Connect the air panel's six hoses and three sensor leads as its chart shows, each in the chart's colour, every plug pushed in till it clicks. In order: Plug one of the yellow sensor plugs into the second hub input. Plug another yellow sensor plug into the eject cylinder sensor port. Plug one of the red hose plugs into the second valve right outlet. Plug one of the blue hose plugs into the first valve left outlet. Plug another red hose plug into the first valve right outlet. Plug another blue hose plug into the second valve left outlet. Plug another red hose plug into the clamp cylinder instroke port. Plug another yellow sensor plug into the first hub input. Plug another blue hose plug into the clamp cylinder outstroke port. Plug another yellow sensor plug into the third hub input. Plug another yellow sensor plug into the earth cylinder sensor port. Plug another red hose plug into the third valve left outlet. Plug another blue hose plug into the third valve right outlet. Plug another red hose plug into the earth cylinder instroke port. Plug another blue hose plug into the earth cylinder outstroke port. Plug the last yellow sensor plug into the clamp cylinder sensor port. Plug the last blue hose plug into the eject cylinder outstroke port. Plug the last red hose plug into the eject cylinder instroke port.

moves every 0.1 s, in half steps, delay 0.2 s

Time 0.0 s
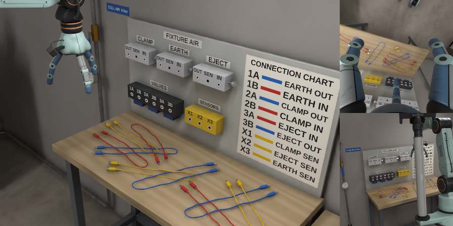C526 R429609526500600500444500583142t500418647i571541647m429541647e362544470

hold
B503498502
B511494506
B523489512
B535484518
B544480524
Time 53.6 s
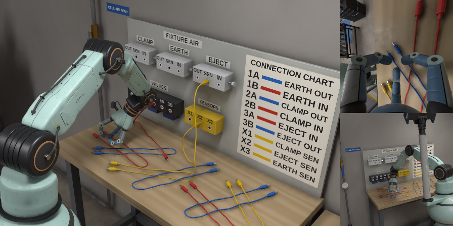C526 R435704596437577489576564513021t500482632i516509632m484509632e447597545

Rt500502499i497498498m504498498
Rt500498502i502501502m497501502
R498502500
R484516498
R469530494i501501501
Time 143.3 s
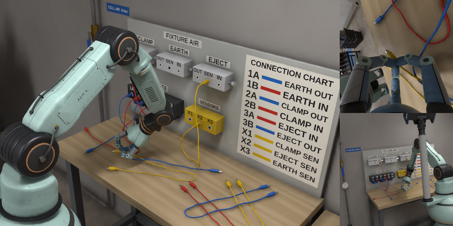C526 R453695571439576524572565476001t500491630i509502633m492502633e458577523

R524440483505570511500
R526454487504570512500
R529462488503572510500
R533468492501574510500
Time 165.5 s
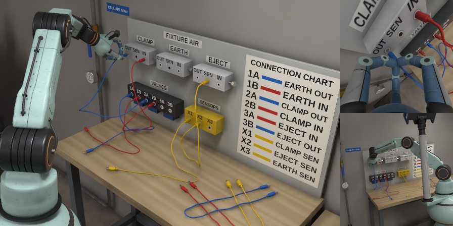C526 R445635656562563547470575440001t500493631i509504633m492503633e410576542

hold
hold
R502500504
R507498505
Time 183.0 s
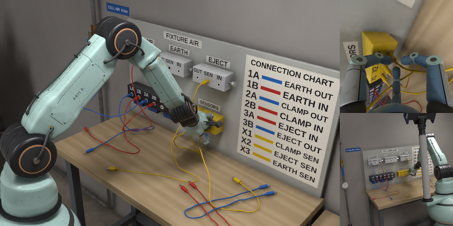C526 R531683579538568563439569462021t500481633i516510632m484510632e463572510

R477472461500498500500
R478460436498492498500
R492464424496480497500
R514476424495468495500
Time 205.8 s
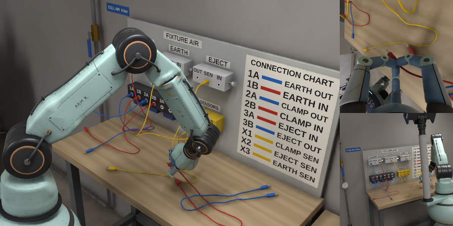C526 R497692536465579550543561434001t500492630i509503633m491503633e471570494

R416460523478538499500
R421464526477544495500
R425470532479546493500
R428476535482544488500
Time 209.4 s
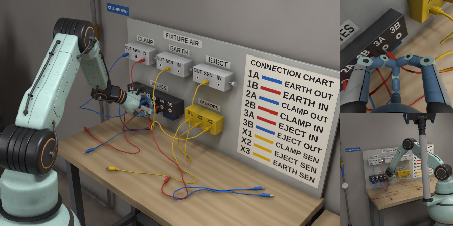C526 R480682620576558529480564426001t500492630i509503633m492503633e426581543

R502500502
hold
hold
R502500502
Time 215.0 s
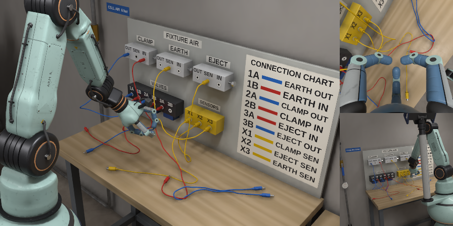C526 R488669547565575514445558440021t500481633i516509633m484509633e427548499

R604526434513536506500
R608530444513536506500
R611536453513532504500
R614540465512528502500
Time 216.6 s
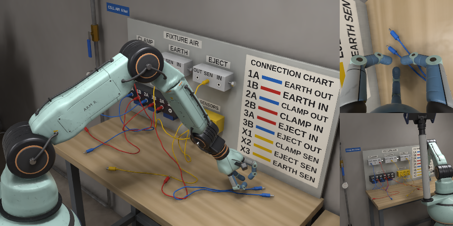C526 R566705531563578504423563495021t500481633i516509633m484509633e478587508

hold
R517516506500502500500
R532530510500504500500
R534534510500504500500
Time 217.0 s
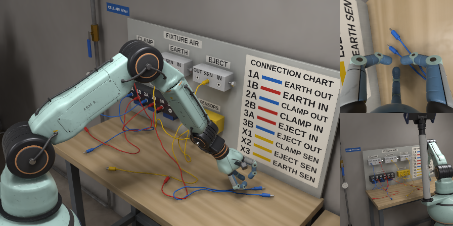C526 R567706532563577503423563495021t500481633i516509633m484509633e479589508

R529530506
R519526504500502498500
R510522503
hold
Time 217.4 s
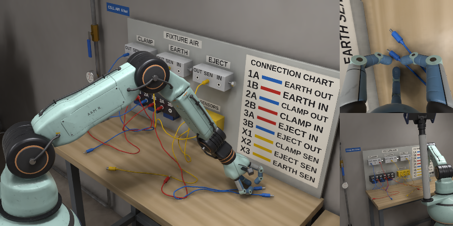C526 R573713533564577502423564497020t500481633i516508632m484509633e483597509

R504510501t500506500i496499500m504498500
hold
Ri496500501m504499500
Rt500504500i496500501m505499500
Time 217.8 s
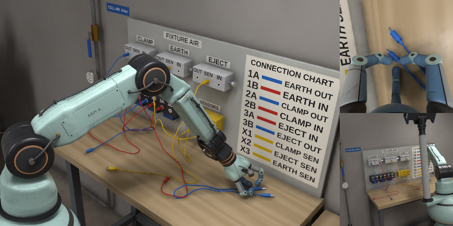C526 R573714533563577501423563497014t500486633i514506632m486506632e483598510

Rt500504500i496500501m505499500
Rt500504500i496500501
Rt500499500i500502500m504499500
Rm504498501
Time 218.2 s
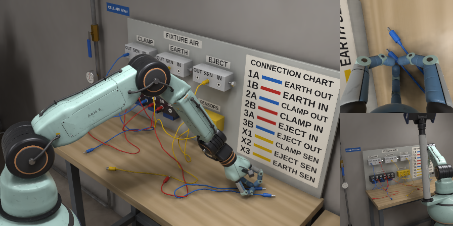C526 R573714533564577501423564497006t500489633i512505633m491505632e483598510

hold
R504506503i499502500m500501500
R504504503t500503499i495500499m503499497
Rt500506497i492498496m506497494
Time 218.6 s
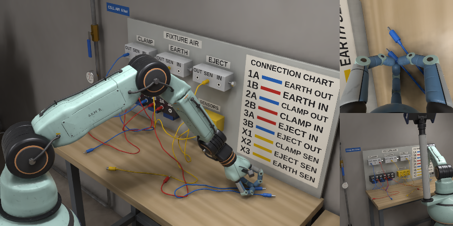C526 R573714533564577501423564497006t500488632i513505632m493503634e483598510

R502500504t500507496i490497495m509495493
R502494504i490497494
R502486502t500505497m509495492
R502468502502500500500t500504498m509496493
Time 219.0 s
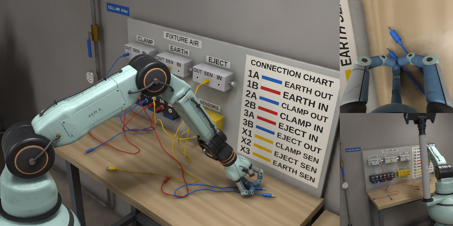C526 R574713533564577501423564497002t500492630i511504631m493503632e483598510

R500454500i491497495
R500466500
Rt500504498
Ri490497494
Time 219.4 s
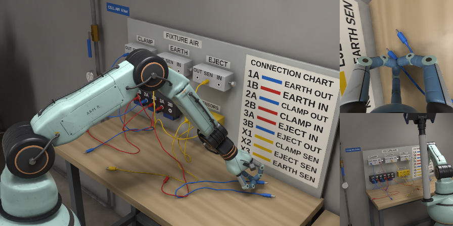C526 R574706534564577502423564498002t500492631i511504632m493503633e481593509

Rm510495493
hold
hold
R471468498
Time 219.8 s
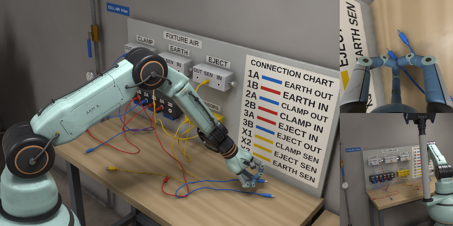C526 R574706534564577502423564498002t500492631i511504632m493503633e481593509

R439438498t500505497
R415428499
R399436499498498500500
R392444506496496499500i490496494
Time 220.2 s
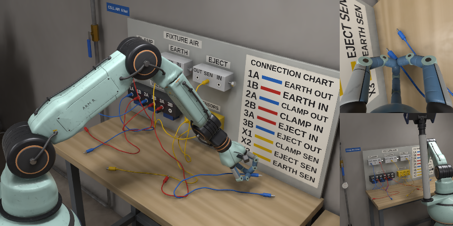C526 R560694533564577502423564497002t500492631i511504632m493503633e473580508

R389450512494494497500m510495492
R386456525489488495500
R382462537487484494500
R379470548485480492500
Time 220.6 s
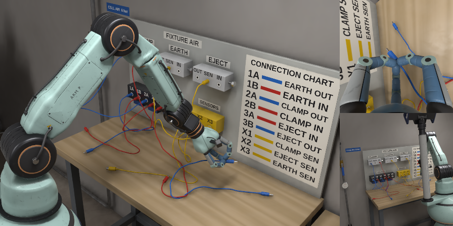C526 R540684536566575503426566490001t500492631i511504633m493503633e457565507

R380478554483476490500
R382482557480474488500
R385484561478474487500
R387488563478474487500
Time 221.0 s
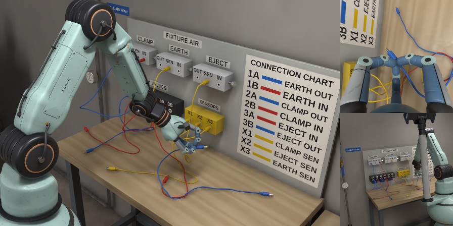C526 R514678548571570505434569470001t500492631i511504633m493503633e443559511

R388490567478472487500
R388492571478470487500
R393492574478472487500
R395492580478470487500
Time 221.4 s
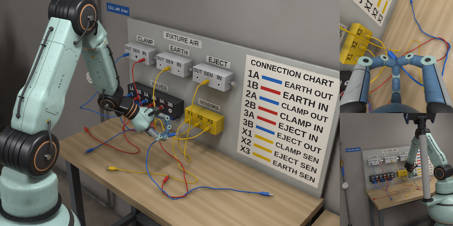C526 R490676562577563510450569447001t500492631i510504633m493503633e431558518

R398492586478470487500
R407494591478470487500
R421496595480472486500
R446500600482474488500
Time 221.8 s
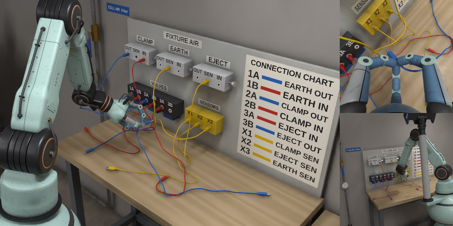C526 R468674580580557517471562427001t500492631i510504633m493503633e419562527

R475504600485480490500
R509506590491486493500
R537510572496492497500
R554514545
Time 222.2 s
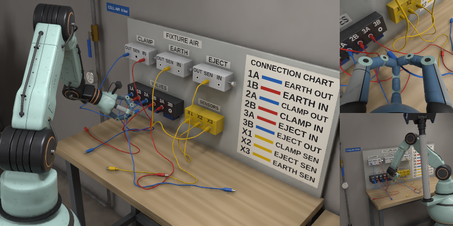C526 R463674603582553523488554417001t500492631i510504633m493503633e415570537

R562518524
R563520504
R561524490
R557522491502498500500
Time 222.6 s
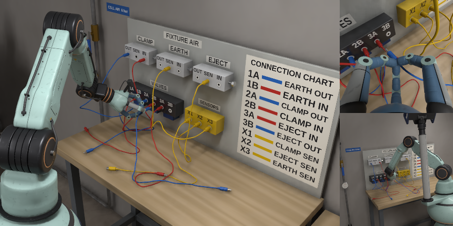C526 R476679608582553523489554416001t500492631i510504633m493503633e421576541

R550520500
R546516516
R538510527
R521504522
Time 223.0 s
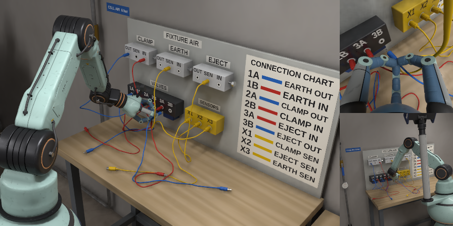C526 R485682608581553524489554417001t500492631i510504633m493503633e427579542

hold
R500498500
hold
hold
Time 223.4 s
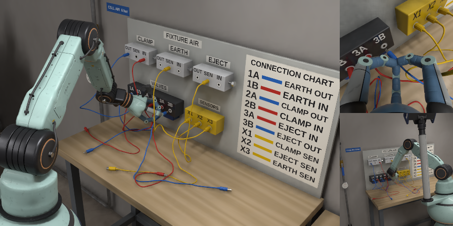C526 R488683611581553524489554417001t500492631i510504633m493503633e429581543

R505496505
R507492509500502500500
hold
R502498502
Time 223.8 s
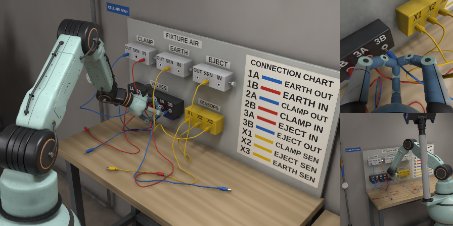C526 R489682612582553523489554417001t500492631i510504633m493503633e429581543

hold
R500500500
hold
R502502502
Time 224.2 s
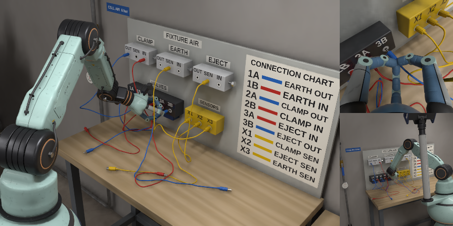C526 R489682612582553523489554417001t500492631i510504633m493503633e429581543

R504502503
R504504503
R504506503
R505504505
R505500505
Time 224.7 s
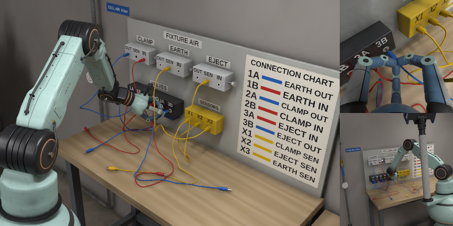C526 R490683613582553523489554417001t500492631i510504633m493503633e429582544

hold
Rt500505497
hold
hold
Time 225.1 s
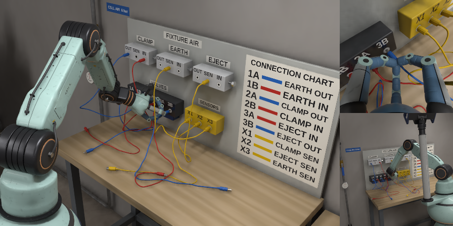C526 R491683613582553523489554417001t500493631i510504633m493504633e430583544

R502500504
R507500509
R510500513i490496493
R512500515m511494492
R512500515
R514498516
